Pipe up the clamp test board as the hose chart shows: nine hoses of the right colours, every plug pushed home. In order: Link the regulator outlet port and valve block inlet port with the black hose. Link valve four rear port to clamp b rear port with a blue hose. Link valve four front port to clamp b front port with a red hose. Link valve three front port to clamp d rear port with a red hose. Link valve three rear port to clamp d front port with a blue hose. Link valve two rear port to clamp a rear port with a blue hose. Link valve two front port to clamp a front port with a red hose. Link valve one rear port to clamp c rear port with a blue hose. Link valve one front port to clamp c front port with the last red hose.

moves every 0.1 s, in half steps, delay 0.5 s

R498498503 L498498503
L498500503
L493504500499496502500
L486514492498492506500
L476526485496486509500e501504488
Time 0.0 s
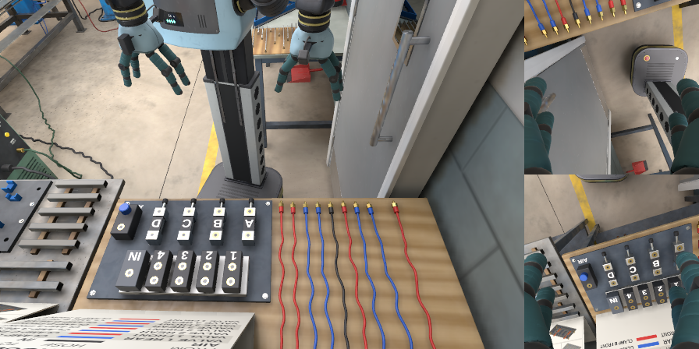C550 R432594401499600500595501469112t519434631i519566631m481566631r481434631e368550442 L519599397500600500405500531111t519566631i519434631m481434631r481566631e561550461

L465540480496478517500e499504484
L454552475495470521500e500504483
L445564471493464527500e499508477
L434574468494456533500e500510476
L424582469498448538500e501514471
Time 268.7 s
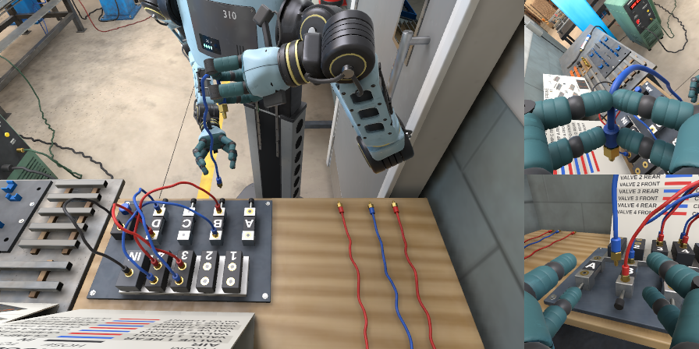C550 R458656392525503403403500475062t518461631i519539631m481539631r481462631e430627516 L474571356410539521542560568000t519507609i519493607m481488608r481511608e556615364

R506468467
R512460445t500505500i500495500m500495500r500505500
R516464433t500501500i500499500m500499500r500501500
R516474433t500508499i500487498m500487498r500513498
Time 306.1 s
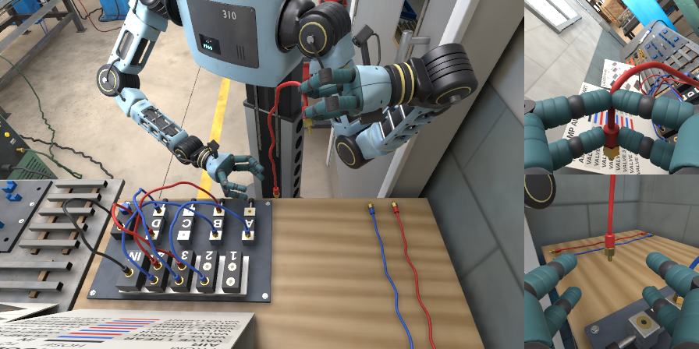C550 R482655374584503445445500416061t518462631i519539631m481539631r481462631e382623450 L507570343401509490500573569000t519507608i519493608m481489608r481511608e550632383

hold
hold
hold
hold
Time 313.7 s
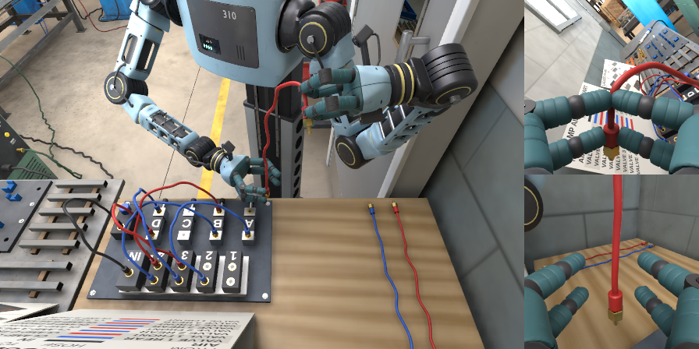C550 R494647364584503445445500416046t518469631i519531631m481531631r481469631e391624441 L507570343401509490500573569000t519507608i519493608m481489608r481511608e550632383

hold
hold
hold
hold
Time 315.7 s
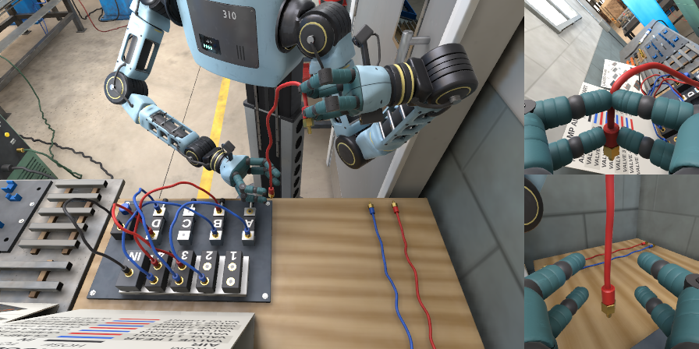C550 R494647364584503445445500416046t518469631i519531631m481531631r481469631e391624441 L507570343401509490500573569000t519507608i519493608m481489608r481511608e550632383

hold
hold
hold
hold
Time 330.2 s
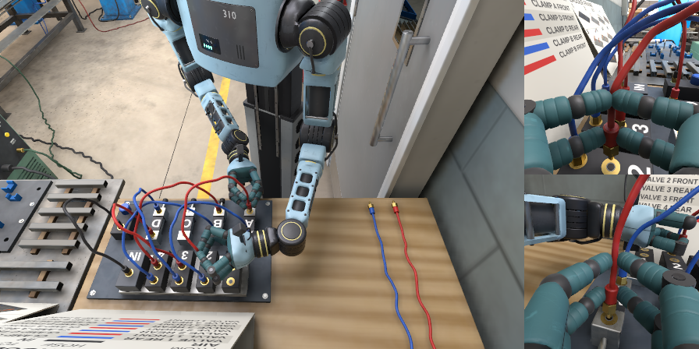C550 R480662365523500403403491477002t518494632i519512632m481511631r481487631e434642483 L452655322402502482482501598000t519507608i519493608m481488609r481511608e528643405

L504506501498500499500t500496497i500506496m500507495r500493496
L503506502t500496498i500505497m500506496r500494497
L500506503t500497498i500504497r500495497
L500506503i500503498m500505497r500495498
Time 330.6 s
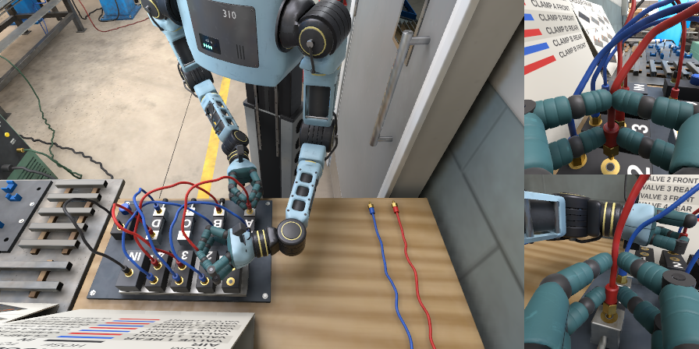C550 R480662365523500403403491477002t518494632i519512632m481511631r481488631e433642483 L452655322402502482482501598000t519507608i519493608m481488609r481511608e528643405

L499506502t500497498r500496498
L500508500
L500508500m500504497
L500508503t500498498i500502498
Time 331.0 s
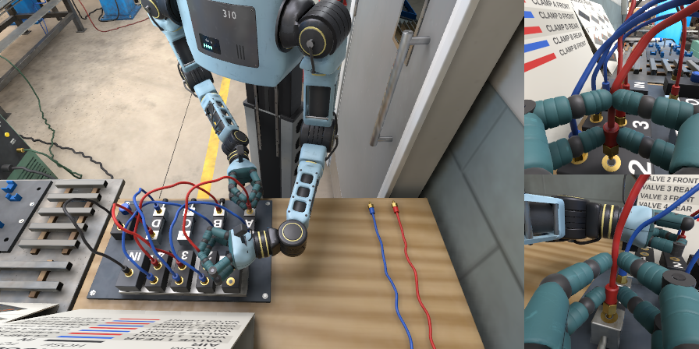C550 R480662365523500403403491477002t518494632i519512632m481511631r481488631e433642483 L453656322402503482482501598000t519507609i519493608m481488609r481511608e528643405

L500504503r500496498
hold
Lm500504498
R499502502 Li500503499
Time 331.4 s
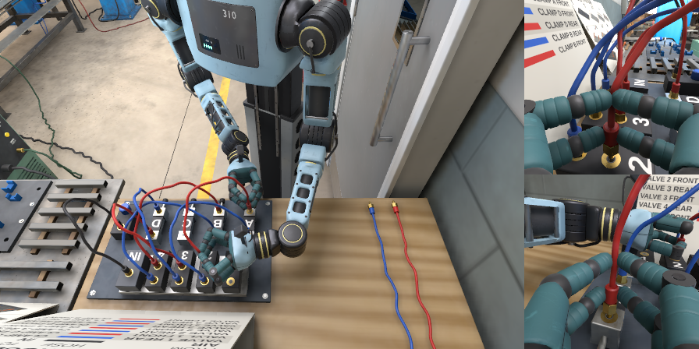C550 R480662365523500403403491477002t518494632i519512632m481511631r481488631e433642483 L453658322402503482482501598000t519507609i519493608m481488609r481512609e528643404

hold
hold
R500504503t501524486i500468480m500469481r500529483 L497504500t500494496i500507495m500509494r500492495
R499508504t501530479i500459469m500460470r500538473 L497506500t500490492i500513489m500515488r500485489
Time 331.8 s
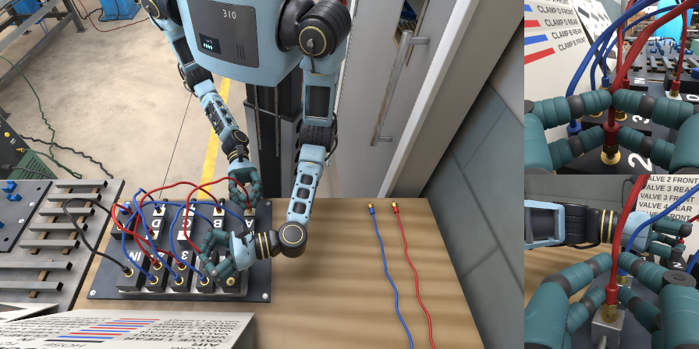C550 R480662365523500403403491477002t518494632i519512632m481511631r481488631e433642483 L453658323402503482482501598000t519507609i519492608m481487609r481512609e528643404

R499510504t501531478r500539472 L497510500t500487488i500518483m500520482r500481482
R500514503m500460469 L499512502r500481483
R500518503i500459469 L497516500
R499520502 L496518499
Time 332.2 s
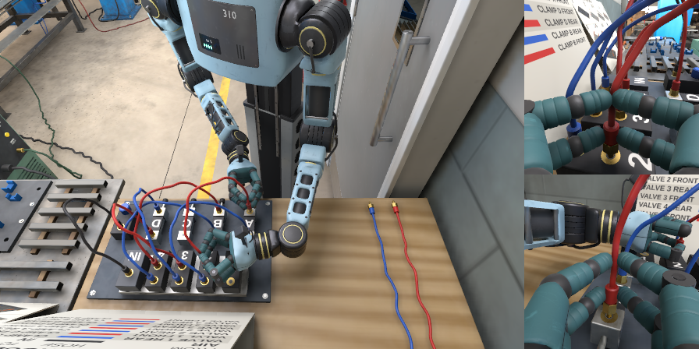C550 R480662365523500403403491477002t518494632i519512632m481511631r481488631e433642483 L453659323402503482482501598000t519507609i519492608m481487609r481512609e528643404

R499524502 L496522499
R499526502 L496524499
R498526499 L498524499
R498520499m500459469 L497520498
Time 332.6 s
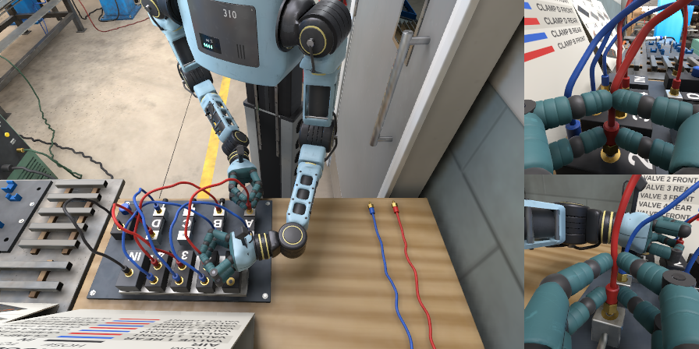C550 R480663365522499403403491478001t518494632i519512632m481511631r481489630e433642483 L453660323402503482482502598000t519507609i519493607m481489608r481510608e528643404

L497516500503500500500
hold
R499512502 L496510499
R499508502 L496504499
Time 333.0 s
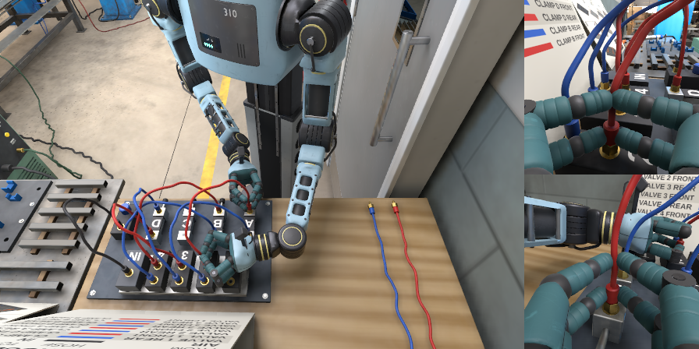C550 R480665365522498403403491478001t518494632i519512632m481511631r481489630e432642481 L453661323402503482482502598000t519507609i519493607m481489608r481510608e527642403

R499504502 L497500500
R499502502 L497498500
R499502502
hold
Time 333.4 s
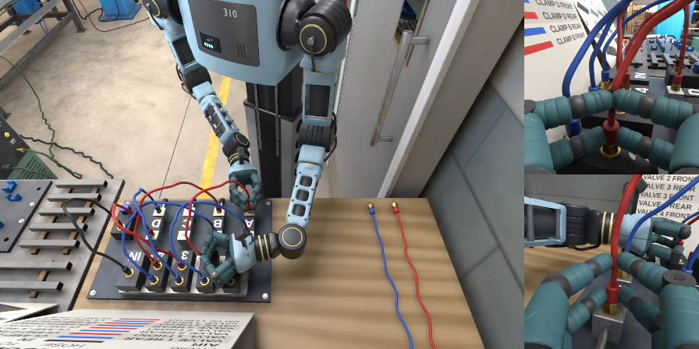C550 R480665365522498403403491478001t518494632i519512632m481511631r481489630e431642481 L453661323402503482482502598000t519507609i519493607m481489608r481510608e527642403

hold
Rt501530480m500460470r500537473 L497500500i500517484m500519483r500482484
Rt501517488i500472482m500472482r500525484 Lt500493492i500511489m500514488r500487489
Rt501490498i500501497m500501497r500497498 Lt500504498i500498498m500502497r500499498
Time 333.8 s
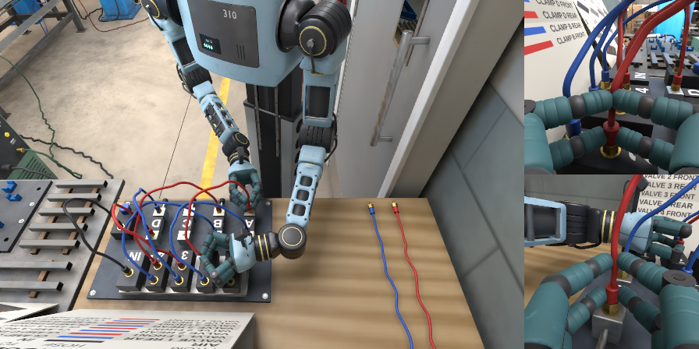C550 R480665365523500403403491477001t518494632i519512632m481511631r481489630e432642482 L453661323402504482482501598000t519507609i519493607m481489608r481510608e527643404

Rt501473500i500524500m500524500r500476501 Lt500511500i500489501m500493500r500508501
Rt501470500i500530500m500528500r500472501 Lt500512501i500487502m500492501r500509501
Rt500475500i500529500m500526500r500474501 Lt500511502i500488503m500492502r500509502
Rt500489499i500513499m500512499r500488499 Lt500505501i500494501m500496501r500505501
Rt500497500i500503500m500504500r500497500 Lt500501500r500501500
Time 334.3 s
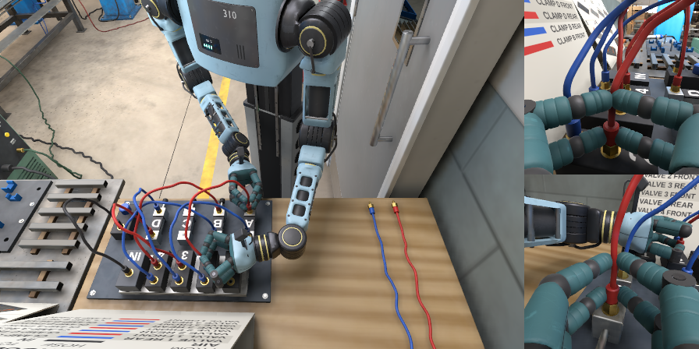C550 R480665365523500403403491477001t518494632i519512632m481511631r481489630e432642482 L453661322402503482482501598000t519507609i519493607m481489608r481510608e527643404

Lt500499500i500500501r500499500
Rm500499500 Li500501500
Lt500499500
hold
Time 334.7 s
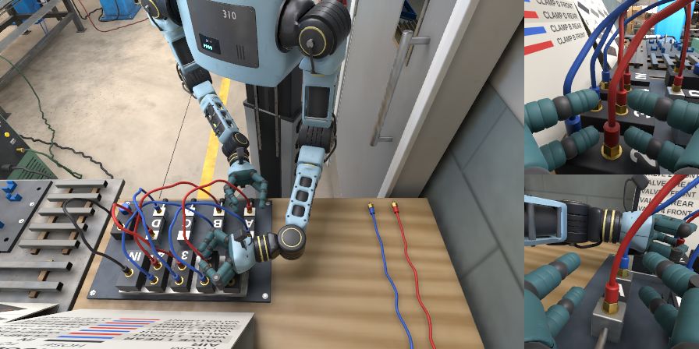C550 R480665365523500403403491477059t519463631i519538631m481537631r481462631e432642482 L452661322402503482482501598022t519520609i519481609m481481609r481519609e527643404

R500498503 L503498502
R499490504 L518490503498496499500
R498480506 L533482501496492495500
R498474513 L550474496494484488500
R499472519 L560472491492476480500
R497474525 L566472483491466471500
R496476529 L569474478491458467500
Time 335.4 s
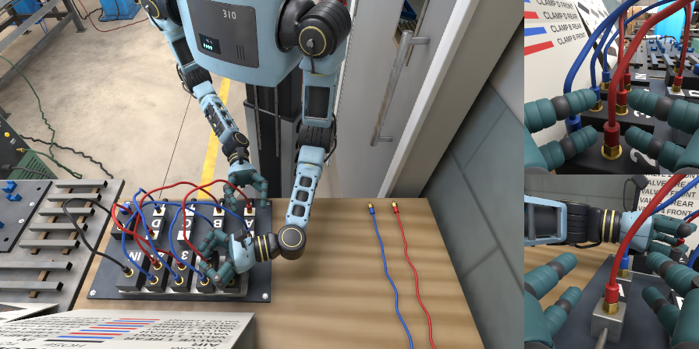C550 R480665365523500403403491477061t519462631i519539631m481538631r481462631e432642482 L453661322402503482482501598022t519519609i519481609m481480609r481519609e527643404

R497478532 L572476475494456464500
R496480534498500499500 L572480475498454464500
R497484535 L572486475503456465500
R499486533498498499500 L572490478506456467500e486498534
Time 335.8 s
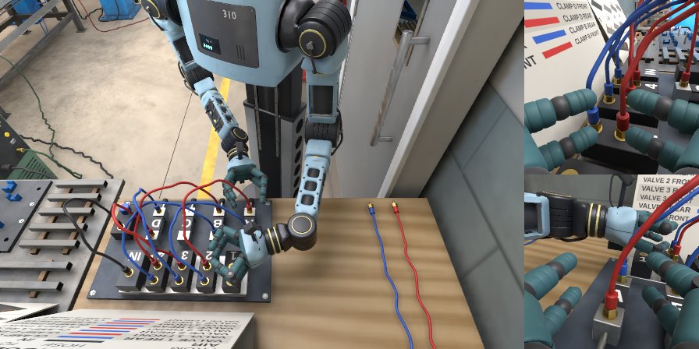C550 R480661367523500403403491477061t519462631i519539631m481538631r481462631e433641486 L461657321405511472472506596022t519519609i519481609m481480609r481519609e532643409

R500490534 L577494478510456468500
R500492534498498499500 L582496482515454469500
R502492536 L589500485521452471500
R506494536497498498500 L596504489524452473500
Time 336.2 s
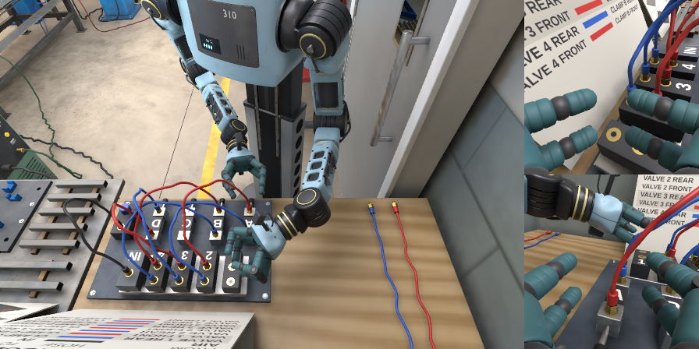C550 R480658371523500403403491477061t519462631i519539631m481538631r481462631e434640492 L472655316417527451454516587022t519519609i519481609m481480609r481519609e538641417

R508496537 L604510498529450476500
R509498536498496496500 L611512505534450480500
R512500535 L616516516538450485500
R514500532498496496500 L618518527540452489500
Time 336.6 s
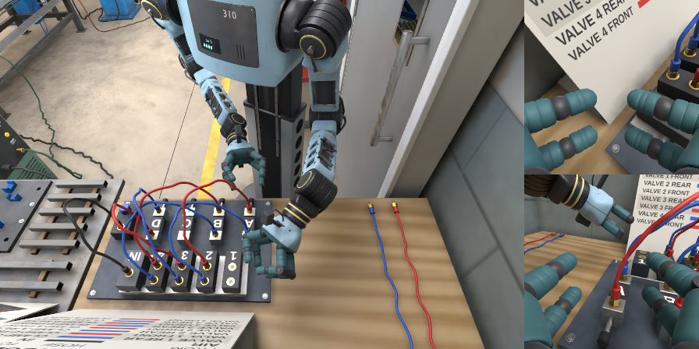C550 R480655378524500403403492476061t519462631i519539631m481538631r481462631e432638497 L488653312441545433435522573022t519519609i519481609m481480609r481519609e535641422

R518502530498494499500 L620520538539454493500
R520504527497494498500 L617522549541456497500
R521506522500492497500 L617524560542458500500
R522508518500492497500 L614524571543460501500
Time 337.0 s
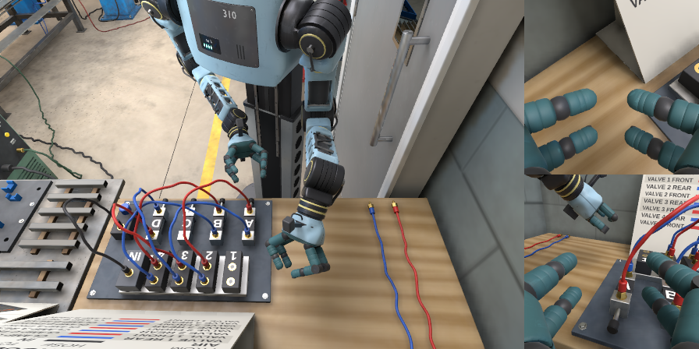C550 R481655384525499403403493475061t519462631i519539631m481538631r481462631e429637500 L506655311468563429419521555022t519519609i519481609m481480609r481519609e530642423

R524508512500492497500 L609524582544464504500
R526510508500490497500 L603524590544468504500
R525512503501488496500 L597526598544470504500
R526514498501486496500 L591528606547474503500
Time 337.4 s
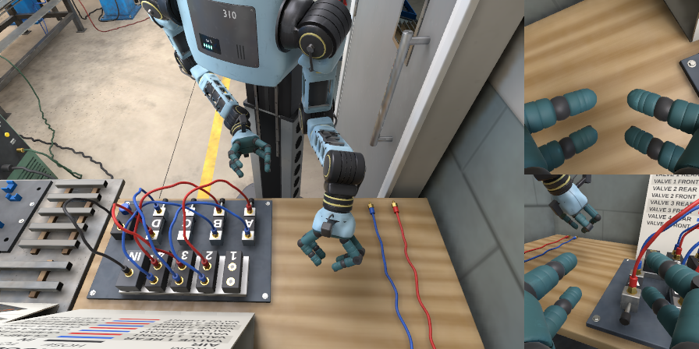C550 R484655389528497404404494472061t519462631i519539631m481538631r481462631e427636502 L528659317488579439408514536022t519519609i519481609m481480609r481519609e528642422

R521516491502486497500 L580530613547478503500
R519516487504484498500 L568534614548482502500e533490526
R510518483506482499500 L554538604545488502500
R501518481507480500500 L540544589540492502500
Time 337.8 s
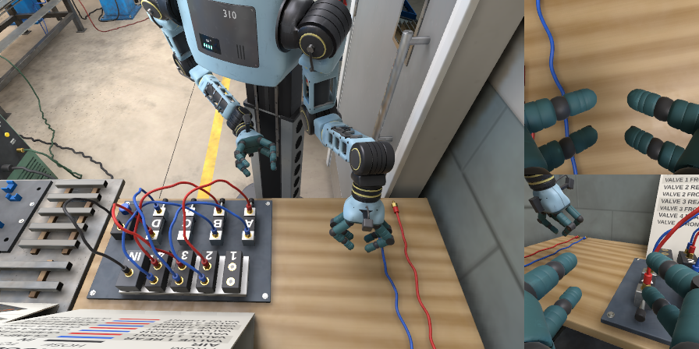C550 R488656391532497405405495468061t519462631i519539631m481538631r481462631e425637500 L545662329496590456402506520022t519519609i519481609m481480609r481519609e531642423

R491518481509480501500 L523550565530496502500
R483514483510482503500 L509552543520498499500
R484510488 L501538523
L499520512506500499500
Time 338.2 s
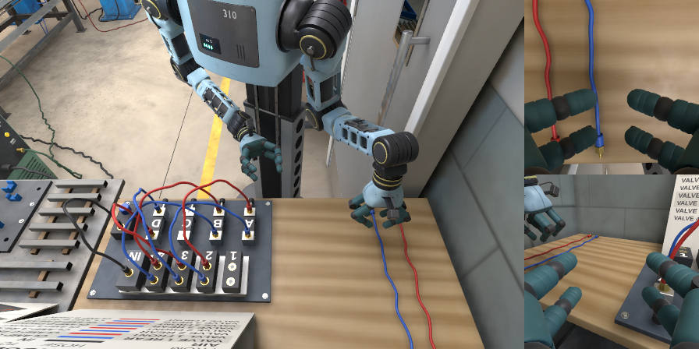C550 R493659389541497409409498459061t519462631i519539631m481538631r481462631e423639496 L561668350500598482400501506022t519519609i519481609m481480609r481519609e535640426

hold
hold
hold
R499498502
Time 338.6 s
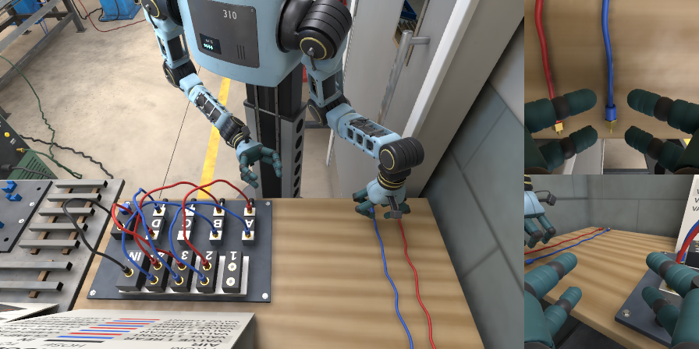C550 R492663386551502414414500449061t519462631i519539631m481538631r481462631e417640490 L565676361500600499400500503022t519519609i519481609m481480609r481519609e537639430

hold
hold
R499500502 L498498499
hold
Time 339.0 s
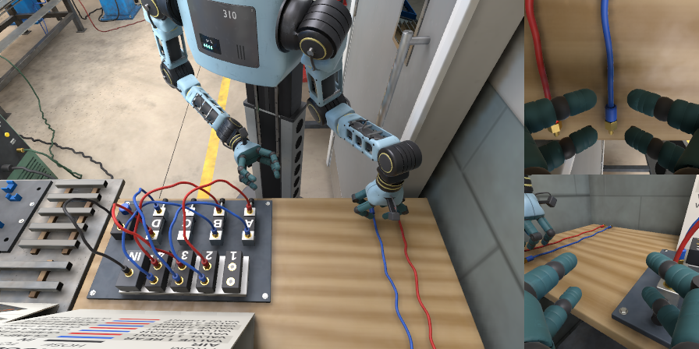C550 R491663386552503414414500448061t519462631i519539631m481538631r481462631e415640489 L565678362500600500400500503022t519519609i519481609m481480609r481519609e537639431

L498500499
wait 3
L499508504
L500520507500498500500
L501530508
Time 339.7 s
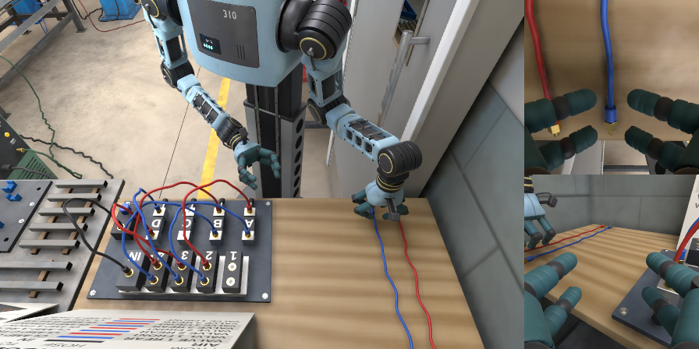C550 R491663386552503414414500448061t519462631i519539631m481538631r481462631e415640489 L565678361500600500400500503022t519519609i519481609m481480609r481519609e537639431

L501534506
L501534506500498500500
L499532504
L498528503
L499522502
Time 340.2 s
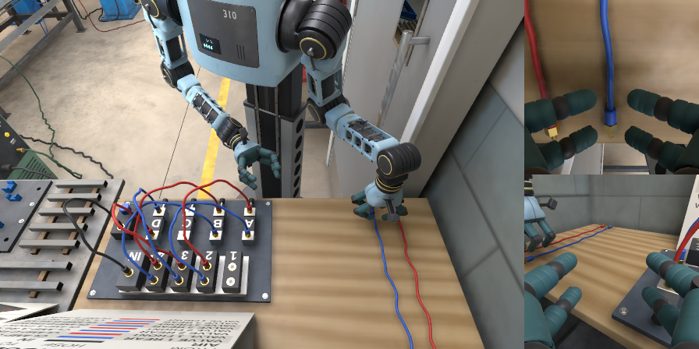C550 R491663386552503414414500448061t519462631i519539631m481538631r481462631e415640489 L565679362500600500400500503022t519519609i519481609m481480609r481519609e537639431

hold
hold
Li500499501m500500501
hold
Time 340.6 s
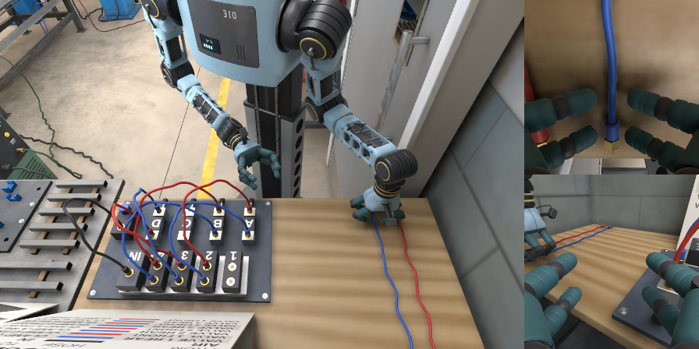C550 R491663386552503414414500448061t519462631i519539631m481538631r481462631e415640489 L565686363500600501400500501022t519519609i519481609m481480609r481519609e536639432

Lm500501501
Lt500501501r500501501
Lt500496501i500504501m500504501r500496501
Lm500504501
Lt500496501i500504501m500504501r500496501
Lt500496501i500504501m500504501r500496501
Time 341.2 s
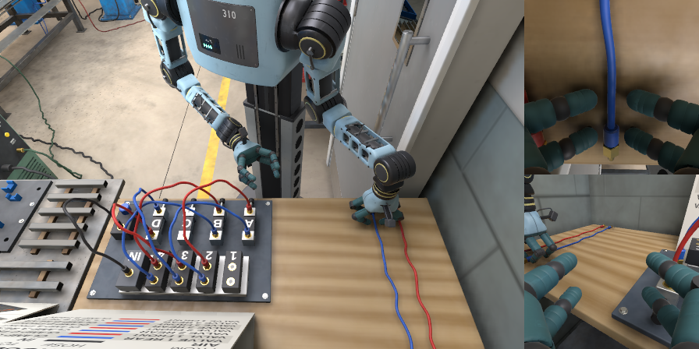C550 R491663386552503414414500448061t519462631i519539631m481538631r481462631e415640489 L565687363500600500400500501021t519519608i519481608m481481608r481519608e535639432

Lt500496501i500504501m500504501r500496501
Lt500496501i500504501m500504501r500496501
Lt500496501i500504501m500499501r500501501
Lt500495500i500505500
Lt500495500i500505500
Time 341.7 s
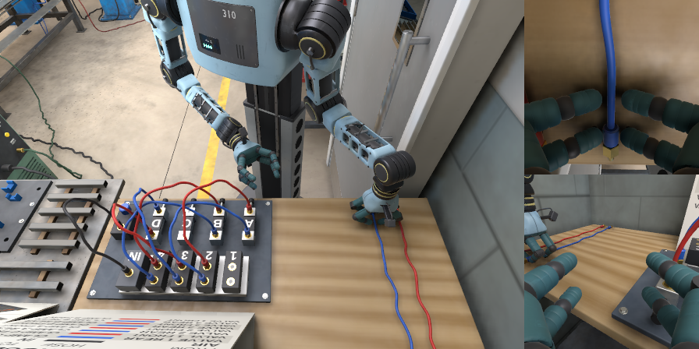C550 R491663386552503414414500448061t519462631i519539631m481538631r481462631e415640489 L565687363500600500400500501013t519515608i519485608m481485608r481515608e535639432

Lt500497500i500503500
L500510500t500497498i500505497m500505497r500495497
Lt500494495i500509493m500510494r500490494
Lt500492493i500513490m500513491r500487491
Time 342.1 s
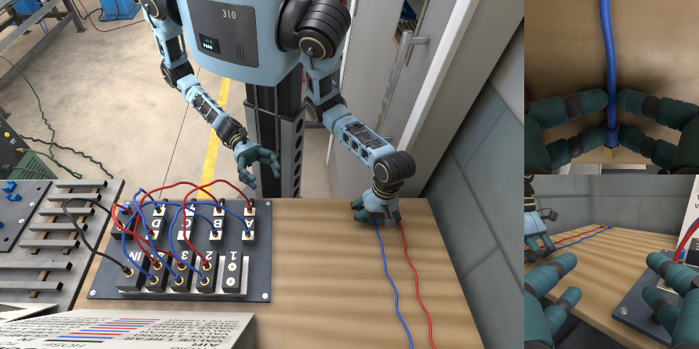C550 R491663386552503414414500448061t519462631i519539631m481538631r481462631e415640489 L565687363500600500400500501003t519509609i519490609m481487609r481513609e535639432

Lt500492494i500512491
hold
hold
hold
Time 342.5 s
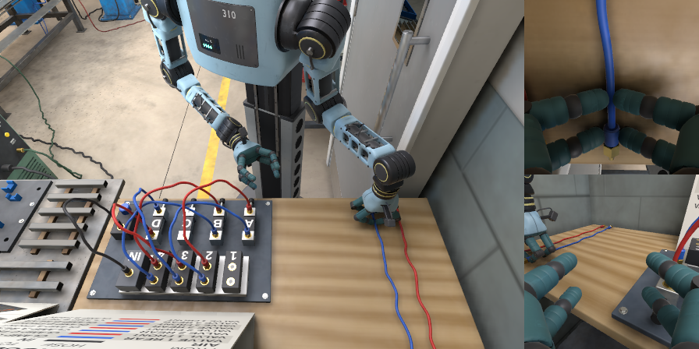C550 R491663386552503414414500448061t519462631i519539631m481538631r481462631e415640489 L565687363500600500400500501002t519508609i519490609m481487608r481513608e535639432

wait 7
L501486496500500500500
L500466486497498500500
L499442463490496500500
L498430440483492500500
L496420419476490500500
L498412403467486501500
L499402397460484501500
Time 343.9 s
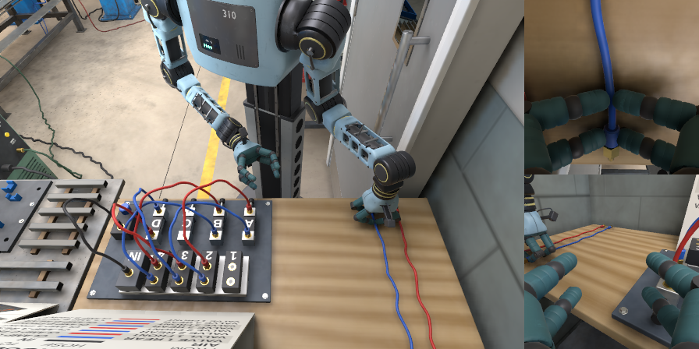C550 R491663386552503414414500448061t519462631i519539631m481538631r481462631e415640489 L565687363500600500400500501001t519508608i519491608m481489607r481512608e535639432

L502396396457484499500e505508435
L503390399457486499500e507504434
L500386402457488499500t500493495
L500382407457490499500
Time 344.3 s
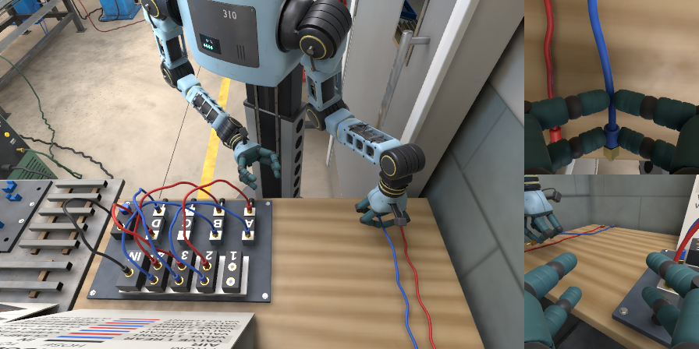C550 R491663386552503414414500448061t519462631i519539631m481538631r481462631e415640489 L565676354500600492400500498001t519508608i519491608m481489607r481512608e536640426

L499378411456494496500
L500374417457496494500
L498372423460500494500
L494376432463504493500e522482430
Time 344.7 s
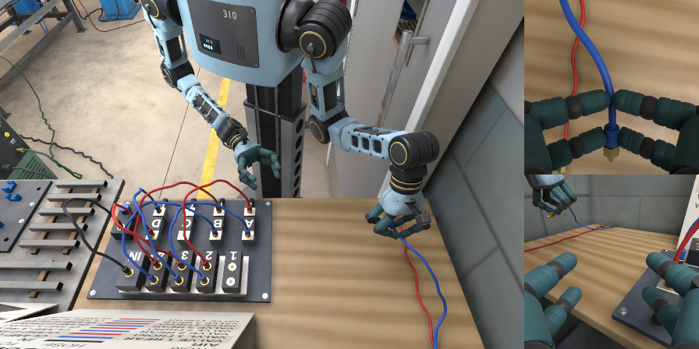C550 R491663386552503414414500448061t519462631i519539631m481538631r481462631e415640489 L565659335501595469401498489001t519508608i519491608m481489607r481512608e537642415

L492384443469508492500
L491398454473508490500
L491410464477510491500
L488420472480512491500
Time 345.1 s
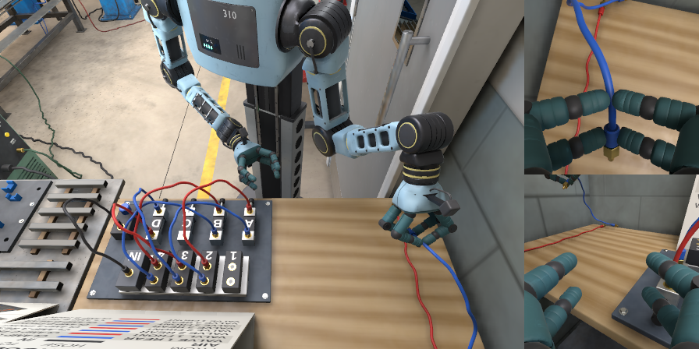C550 R491663386552503414414500448061t519462631i519539631m481538631r481462631e415640489 L566636317505583444401496485001t519508608i519491608m481489607r481512608e538641401

L487424476481514492500i500511492
L485426480483514490500
L484426481484516491500
L479426485484520488500
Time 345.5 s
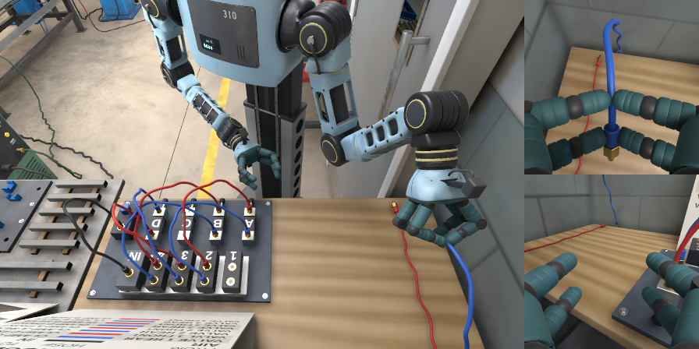C550 R491663386552503414414500448061t519462631i519539631m481538631r481462631e415640489 L565616307506571430401498489000t519508608i519491608m481489607r481512608e542638389

L476422488483526486500
L467416494483534483500e528468468
L461410500481542479500e535464468
L455414508479548478500e545464481
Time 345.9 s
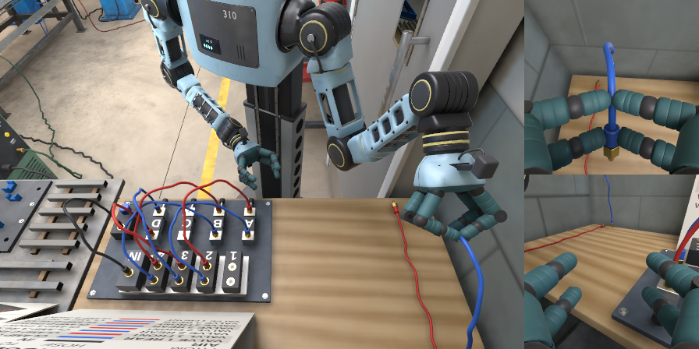C550 R491663386552503414414500448061t519462631i519539631m481538631r481462631e415640489 L562603302504564423400503497000t519508608i519492608m481489607r481512608e545634382

L450422516479550478500e557466496
L448434525479552478500e562470509
L446444531481554479500e557474516
L445454537479556481500e537482514
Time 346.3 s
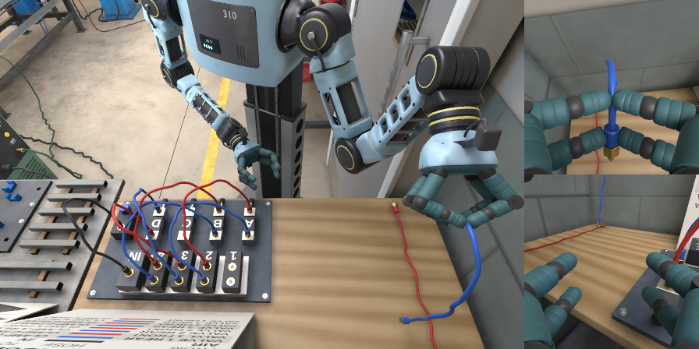C550 R491663386552503414414500448061t519462631i519539631m481538631r481462631e415640489 L559592299498557418401511510000t519508608i519492608m481489607r481512608e549629376

L442464540480556483500e527488514
L443472543479556485500e520496517
L443478546478554487500e511502512
L445482550478554489500e495508507
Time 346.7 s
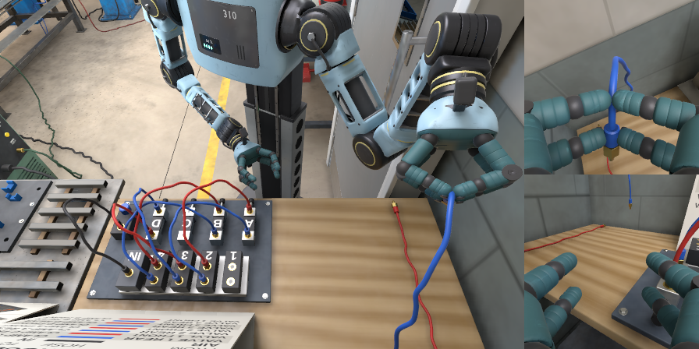C550 R491663385552503414414500448061t519462631i519539631m481538631r481462631e415640489 L549577301479548415412528537000t519508608i519492608m481489607r481512608e558623374

L447488551477554491500
L446492552479554492500e485514504
L446496552477554494500e497514515
L448500554478554497500e496516517
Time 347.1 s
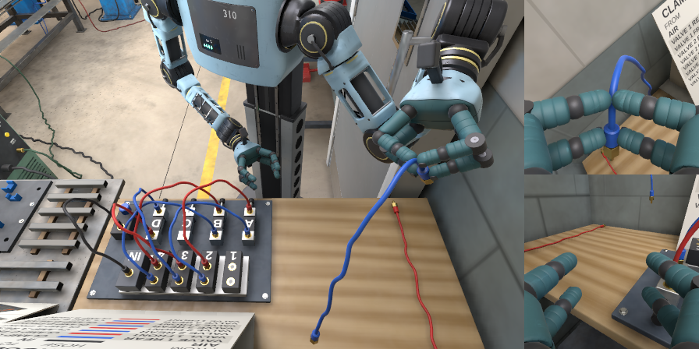C550 R491663386552503414414500448061t519462631i519539631m481538631r481462631e415640489 L539571308457542420431543559000t519508608i519492608m481489607r481512608e564620376

L448502556477554498500e485520514
L448506556477554501500
L447508558476554503500
L448512556478554504500e473524510
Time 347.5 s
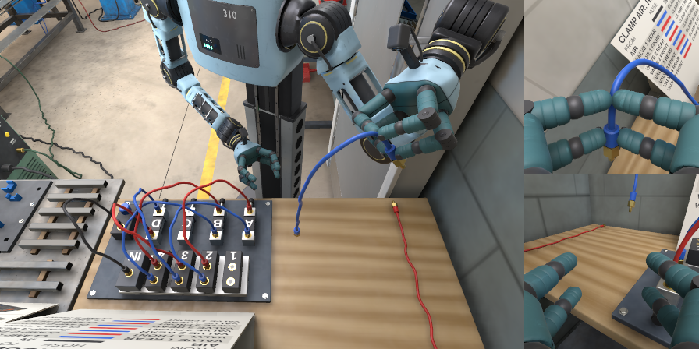C550 R491663386552503414414500448061t519462631i519539631m481538631r481462631e415640489 L530569316436535431454555570000t519508608i519492608m481489607r481512608e562622377

L449512555478552507500e488520521
L453514553481550509500e488520524
L457514550483546510500
L463514545486542510500
